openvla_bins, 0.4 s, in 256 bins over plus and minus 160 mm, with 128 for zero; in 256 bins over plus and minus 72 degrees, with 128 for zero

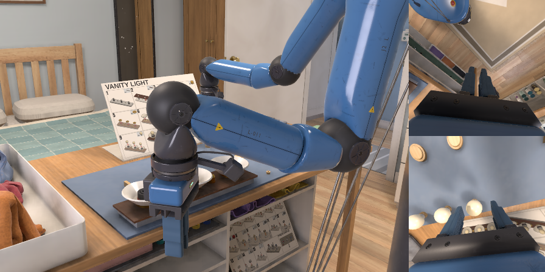R 18 -41 1485, 0 95 30, -81 17 -55, 62. L -44 172 615, 0 95 31, -25 30 -92, 14. Base. Camera 1319, 0 -95 -31

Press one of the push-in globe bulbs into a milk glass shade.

126 124 145 128 122 126 168 128 128 128 128 128 128 39 128 128 128
